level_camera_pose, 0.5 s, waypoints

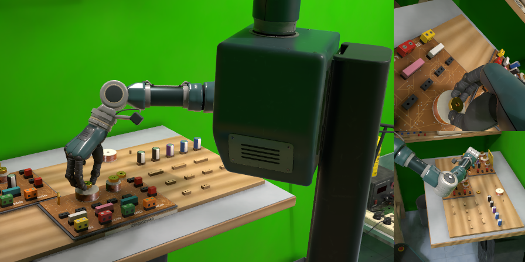R -239 644 1292, 0 100 1, -66 1 -75, 18, tips 14 29 124, 24 62 125, 6 63 125, -10 43 56, -22 42 51. Base. Camera 705, 2 36 93, 100 -4 0
R440661573500600501434501425018t500500500i500500500m500500500r500500500l500500500 B500500500

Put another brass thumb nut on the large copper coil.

R440662572501600500403500523004t503513496i499498499m500495498
